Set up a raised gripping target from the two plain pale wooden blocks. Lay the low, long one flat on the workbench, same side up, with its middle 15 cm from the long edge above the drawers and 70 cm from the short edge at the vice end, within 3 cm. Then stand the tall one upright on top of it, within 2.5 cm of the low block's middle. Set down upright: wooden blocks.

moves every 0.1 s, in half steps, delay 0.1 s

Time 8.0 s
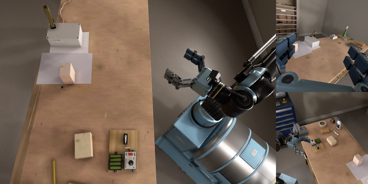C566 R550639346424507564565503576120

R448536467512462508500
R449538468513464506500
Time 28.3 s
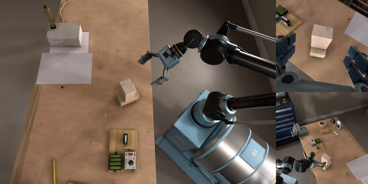C566 R530682358429561465456500590119

hold
hold
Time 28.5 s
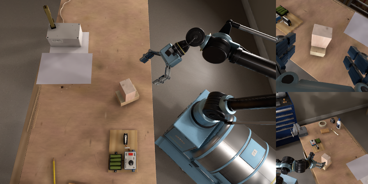C566 R531681359429561465456500590119

hold
hold
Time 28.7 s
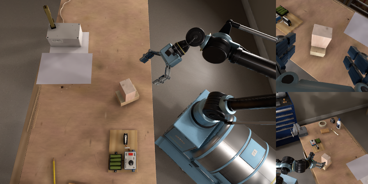C566 R531681359429561465456500590119

hold
hold
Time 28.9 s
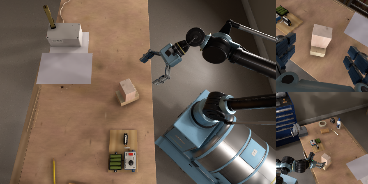C566 R531681359429561465456500590119

hold
hold
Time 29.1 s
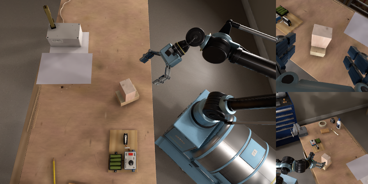C566 R531681359429561465456500590119

hold
